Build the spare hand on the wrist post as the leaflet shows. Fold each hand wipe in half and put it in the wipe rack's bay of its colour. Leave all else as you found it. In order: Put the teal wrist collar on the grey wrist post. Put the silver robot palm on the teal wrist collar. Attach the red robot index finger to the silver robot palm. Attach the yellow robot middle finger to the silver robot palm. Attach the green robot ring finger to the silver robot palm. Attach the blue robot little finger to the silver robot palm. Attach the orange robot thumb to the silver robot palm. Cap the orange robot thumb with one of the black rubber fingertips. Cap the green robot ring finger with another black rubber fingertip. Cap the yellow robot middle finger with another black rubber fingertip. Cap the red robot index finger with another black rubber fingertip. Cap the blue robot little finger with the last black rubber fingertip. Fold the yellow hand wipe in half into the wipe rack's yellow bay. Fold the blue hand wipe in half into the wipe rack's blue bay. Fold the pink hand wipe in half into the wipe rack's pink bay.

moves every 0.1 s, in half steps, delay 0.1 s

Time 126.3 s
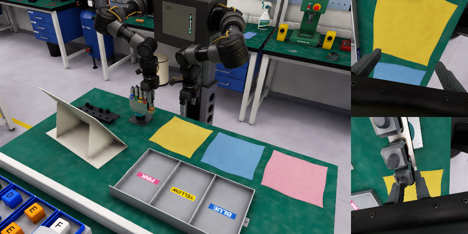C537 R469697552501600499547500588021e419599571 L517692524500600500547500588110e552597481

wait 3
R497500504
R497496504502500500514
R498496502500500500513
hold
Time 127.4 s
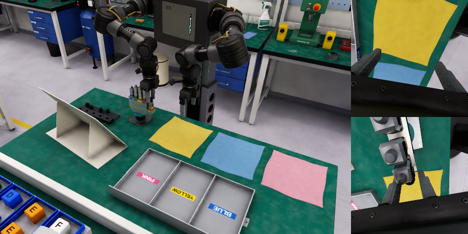C537 R469696552501600500547500588034e419598572 L517691524500600500547500588110e552597481

R500470500
R500452500
R500436500
R498422500
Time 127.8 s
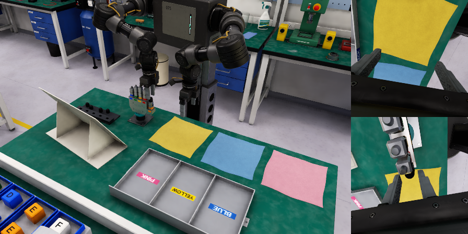C537 R469687552501600499547500588034e418591572 L517692524500600500547500588110e552597481

R496414501e496428513
R479418506502500500500
R459430513e471426535
R433458520e455438547
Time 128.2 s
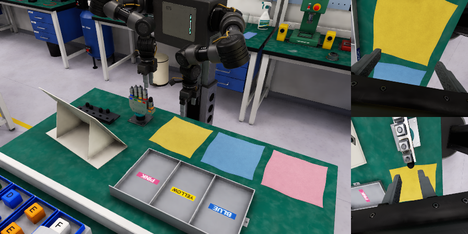C537 R465670553500600500547500588034e414576577 L517692523500600500547500588110e552597481

R416484527e442466552
R409498530
R409500530
R409500528
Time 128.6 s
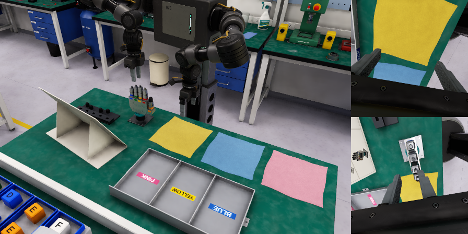C537 R446668559501600500547500588034e400572589 L517692524500600500547500588110e552597481

R411498529
R413500529
R413506529e454500563
R418524528
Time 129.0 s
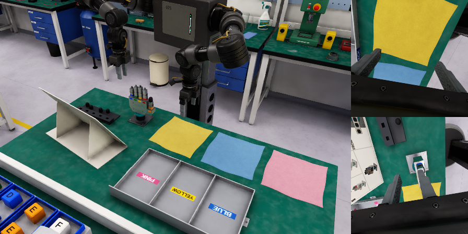C537 R428668565501600500547500588034e388572603 L517692524500600500547500588110e552597481

R429542524
R443564520
R454578518500500502500
R463584516
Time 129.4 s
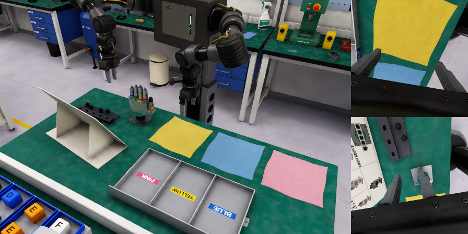C537 R415681569501600500547499588034e381582610 L517691524500600500547500588110e552597481

R465584516
R462584517e488556512
R463584516e490552512
R465584514
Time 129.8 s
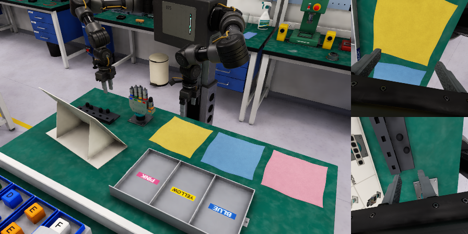C537 R407698572500600500547500588034e378594613 L517691524500600500547500588110e552597481

R471588513
R480588507e498580512
R489590504e505582505
R495584503
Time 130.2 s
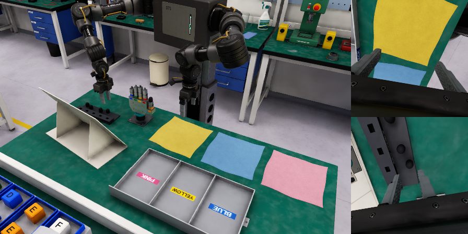C537 R403718574500600501547499588034e378610615 L517691524500600500547500588110e552597481

R500572500
R502554500
R502536500
R502518500
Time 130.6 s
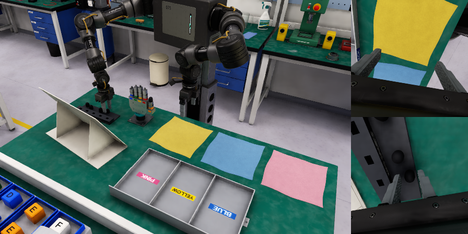C537 R403730574500600500547500588034e380619614 L517692523500600500547500588110e552597481

hold
R500500500
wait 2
R500498500500500500493
hold
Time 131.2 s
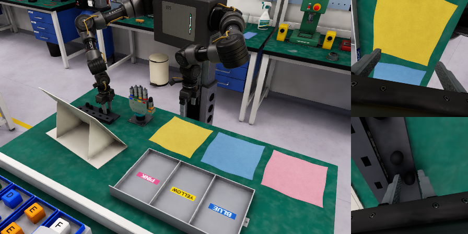C537 R403731574500600500547500588034e380619614 L517692524500600500547500588110e552597481

R500500500
R500500500500500500493
hold
R500500500500500500493
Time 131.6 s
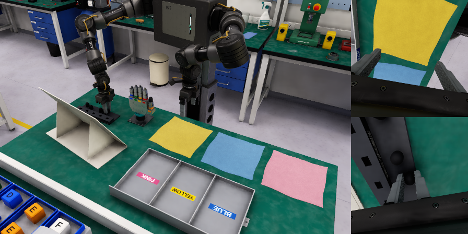C537 R403730574500600500547500588021e380619614 L517691524500600500547500588110e552597481

hold
R500500500500500500493
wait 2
R502486500
R502472500
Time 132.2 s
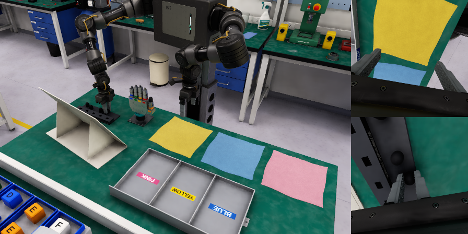C537 R403730574500600500547500588021e380619614 L517692524500600500547500588110e552597481

R500452500
R502440500
R500424500e489444504
R500416502502500500500e489436504
